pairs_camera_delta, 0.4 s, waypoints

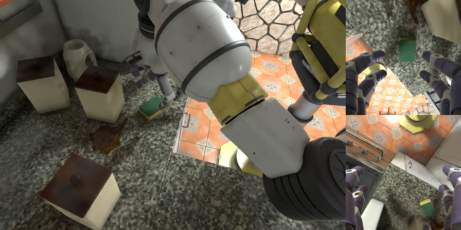R 144 -278 843, -6 63 78, 27 76 -59, 202, tips 29 -117 235, 29 116 235, -29 116 235, -29 -116 235. L -55 -90 717, -5 53 85, -69 -64 36, 96, tips 29 61 235, 29 -60 235, -29 -60 235, -29 60 235. Camera 1538, 6 -63 -78

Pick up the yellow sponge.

R: position x=+0 y=+0 z=+0 rotation rx=-0.1 ry=+0.0 rz=+0.0 | L: position x=-21 y=+8 z=+32 rotation rx=-3.6 ry=+2.0 rz=-2.1 grip=+1 thumb thumb_x=+0 thumb_y=+0 thumb_z=+0 index index_x=+0 index_y=-1 index_z=+0 middle middle_x=+0 middle_y=-1 middle_z=+0 ring ring_x=+0 ring_y=+0 ring_z=+0
